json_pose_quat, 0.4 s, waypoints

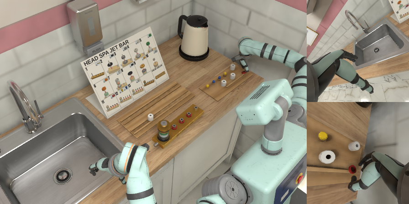R 489 -520 28, -45 -2 -89, 71 -62 -34, 22, tips 13 15 91, 14 63 91, 5 36 62. L 356 477 272, 0 1 -100, -91 -42 -1, 81, tips 13 10 103, 18 -89 104, 3 -90 105. Base. Camera -89 690 1118, 50 -46 -73, -68 -73 -1
{"right": {"position": [0.489, -0.520, 0.028], "rotation": [0.092, -0.874, -0.427, 0.212], "gripper": 0.022, "thumb": [0.013, 0.015, 0.091], "index": [0.014, 0.063, 0.091], "middle": [0.005, 0.036, 0.062]}, "left": {"position": [0.356, 0.477, 0.272], "rotation": [0.004, -0.842, 0.539, 0.000], "gripper": 0.081, "thumb": [0.013, 0.010, 0.103], "index": [0.018, -0.089, 0.104], "middle": [0.003, -0.090, 0.105]}, "base": [0.000, 0.000, 0.000]}

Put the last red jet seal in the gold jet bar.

{"right": {"position": [0.489, -0.519, 0.008], "rotation": [0.091, -0.874, -0.428, 0.212], "thumb": [0.014, 0.016, 0.091], "index": [0.013, 0.063, 0.091], "middle": [0.005, 0.037, 0.062]}, "left": {"position": [0.356, 0.477, 0.273]}}
